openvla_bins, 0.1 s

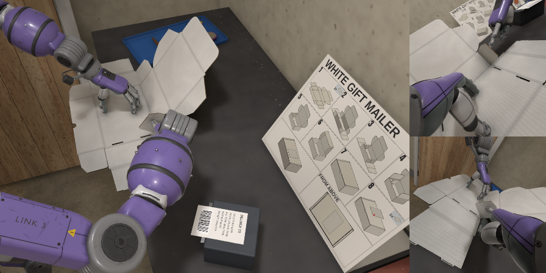R -101 48 980, 1 68 73, -31 -69 65, 0, tips 25 84 87, 27 149 90, 5 40 64, -10 38 59. L -266 -85 1132, 0 72 70, -100 2 -3, 73, tips 15 -3 124, 21 -90 126, 4 -91 126, -13 -92 122. Base. Camera 1615, 0 -68 -74

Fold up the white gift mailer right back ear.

126 121 131 124 128 128 0 128 128 128 129 128 128 128 128 128 128 128 128 128 128 128 128 128 128 196 128 128 128 128 128 128 128 128 128 128 128 128 128 128 128
